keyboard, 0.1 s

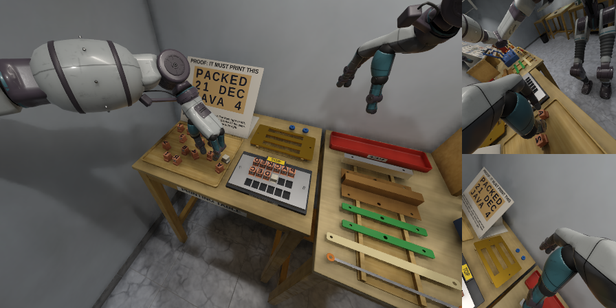R 343 234 459, 0 100 0, -5 0 100, 119, tips 21 -14 152, 30 130 154, 6 130 154. L -70 405 399, 1 100 0, -83 1 55, 14, tips 21 -34 153, 23 -82 155, 8 -54 92. Base. Head -3 46. Camera 491, 0 72 70, 100 0 0

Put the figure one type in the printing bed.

L> a8 w2 e4
